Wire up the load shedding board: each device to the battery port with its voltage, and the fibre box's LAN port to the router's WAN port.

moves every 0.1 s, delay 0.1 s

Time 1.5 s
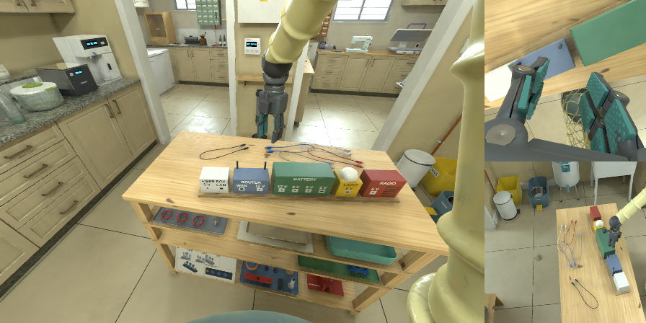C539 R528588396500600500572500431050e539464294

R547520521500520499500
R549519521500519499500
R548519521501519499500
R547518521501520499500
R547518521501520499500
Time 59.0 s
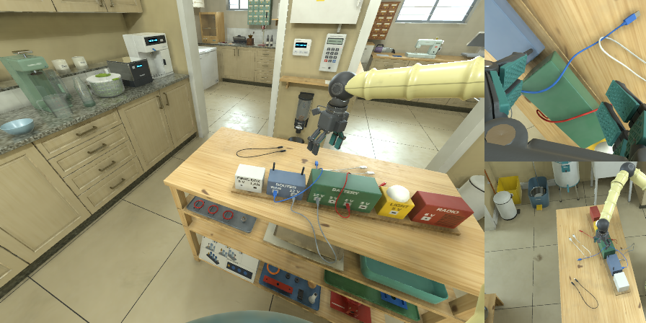C539 R580605399500600500593500537095e649518304

B501500493
B503500481
B505500467
R501500499 B507500454
R502500499 B509500443
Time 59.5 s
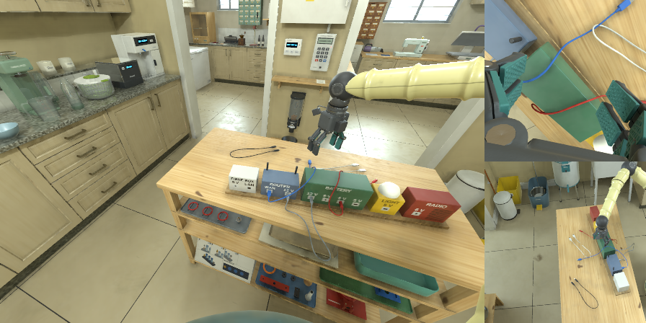C539 R580605398501600500593499537095e649518304

B511499434
R500499499 B512499429
R500499499 B512499427
B511499427
B511499429
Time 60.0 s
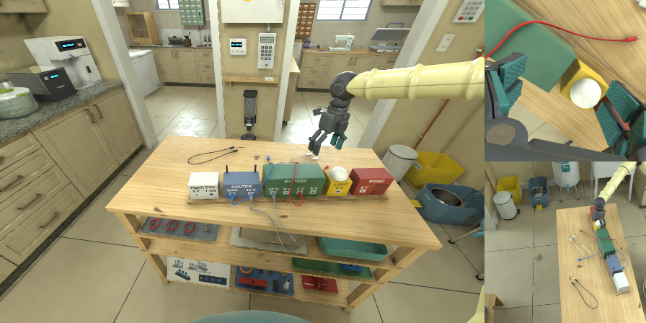C539 R581605398500600500593500537095e649518303

B510499435
B509499443
B507500455
R498499500 B505500467
R497499500 B503500481
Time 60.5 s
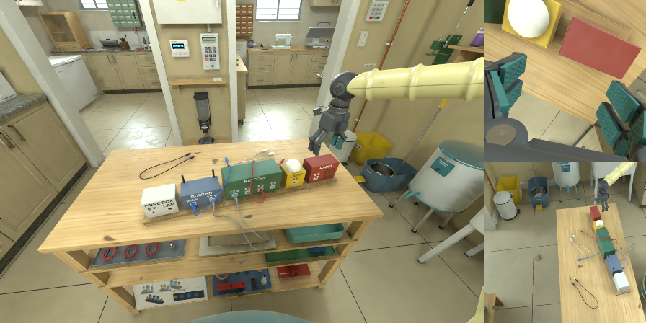C539 R581605398500600500593500537095e649518303

hold
R497500501
hold
hold
hold
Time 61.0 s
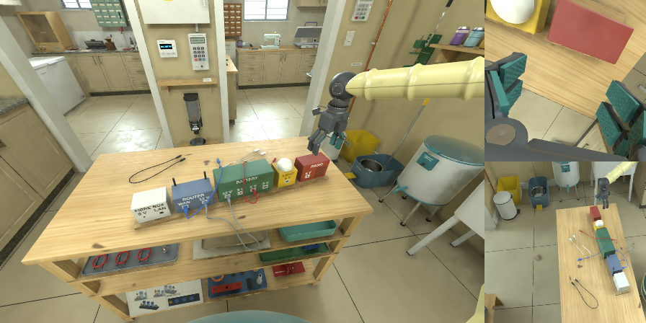C539 R580605399500600500593500537096e649518304

R488503510500508500460
R476506522500517500460
R468509531500523500460e464487533
R465510534501526500479e461490535
R465510534501527500500e456491535
